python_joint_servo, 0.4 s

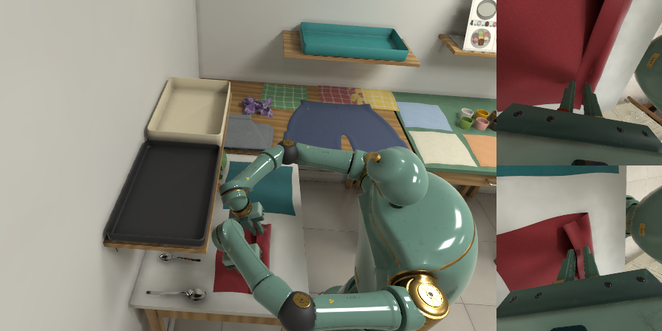R joints 108 18 -89 74 -117 133 101, 528 -83 45, -45 0 -89, -89 0 45, 16. L joints 115 15 -102 73 158 -117 6, 537 73 33, -40 0 -92, -92 0 40, 16. Torso joints 155. Base. Camera 578 648 1028, 0 -74 -68, -100 -5 5
right.servo_j([1.877, 0.306, -1.551, 1.296, -2.038, 2.313, 1.765])
right.gripper.move(0.016)
left.servo_j([1.999, 0.267, -1.776, 1.279, 2.755, -2.047, 0.100])
left.gripper.move(0.016)
torso.move(0.155)
base.move(0.000, 0.000, 0.000)

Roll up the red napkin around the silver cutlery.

right.servo_j([1.902, 0.342, -1.505, 1.398, -2.109, 2.228, 1.867])
left.servo_j([2.043, 0.305, -1.743, 1.369, 2.624, -1.977, 0.117])
